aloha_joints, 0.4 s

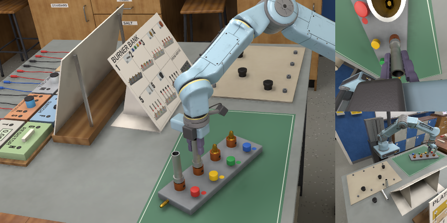R joints -10 53 47 77 -61 78 -29, 562 342 109, 0 0 -100, 93 -38 0, 21. Torso joints 517. Base. Camera 261 1320 860, 31 -80 -52, -95 -30 -11
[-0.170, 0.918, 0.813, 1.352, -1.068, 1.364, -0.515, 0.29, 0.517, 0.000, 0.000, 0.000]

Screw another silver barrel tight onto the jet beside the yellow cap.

[-0.191, 0.913, 0.779, 1.344, -1.038, 1.350, -0.211, 0.17, 0.518, 0.000, 0.000, 0.000]
